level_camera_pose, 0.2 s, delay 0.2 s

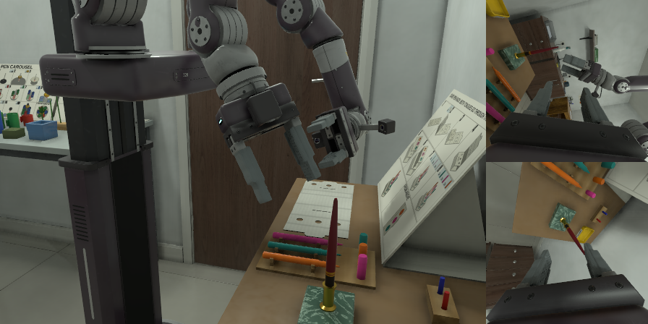R 58 175 485, 41 85 -33, 88 -29 38, 64. L 139 170 663, -48 1 -88, -33 -93 17, 55. Camera 1170, 0 29 96, 100 0 0
R514544371541585467588471538064 L535543416452501412467407517055

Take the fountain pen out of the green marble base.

R516551375535590473573492568060 L532549413444500417422467553052
